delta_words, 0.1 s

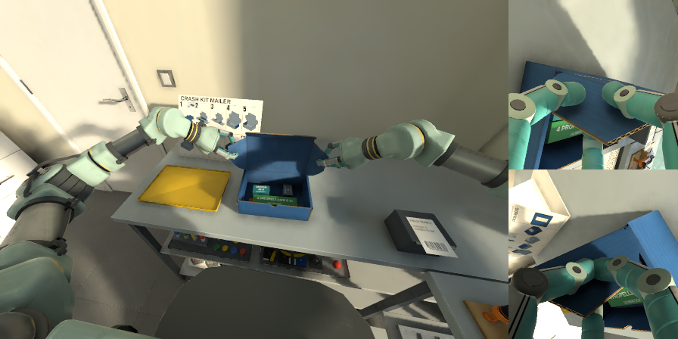R 236 375 460, -49 69 54, -3 60 -80, 0, tips 0 -5 145, 5 3 145, -9 5 146. L -78 376 516, 70 65 31, 38 -70 61, 18, tips 0 17 147, 14 -8 146, -14 -9 147. Base. Head 9 42. Camera 1406, 0 67 74, 100 0 0

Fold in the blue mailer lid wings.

R down 1 open 12t500516490i480489485m521488485 L right 2 near 2 tipnear 1 ccw 1 close 4t500497499i498501499m503502499 B500500500
